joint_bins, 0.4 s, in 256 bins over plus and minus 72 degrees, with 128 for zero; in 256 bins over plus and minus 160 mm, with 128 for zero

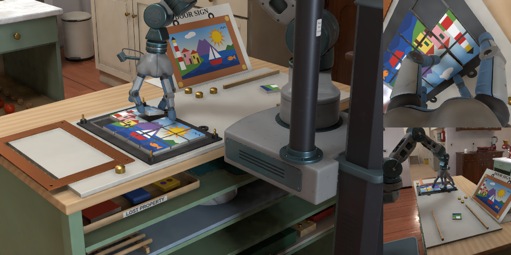R joints 49 -74 39 93 -11 43 122, 554 102 856, 0 15 -99, 0 -99 -15, 50, tips 0 -34 157, 98 0 156, 0 35 157, -98 0 156. Torso joints 589. Base. Camera -838 1086 1493, 72 -58 -38, -64 -77 -2

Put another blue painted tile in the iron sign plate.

128 128 131 129 129 125 127 56 128 126 128 133 128 125 128 131 128 123 128 125 128 128 128 128
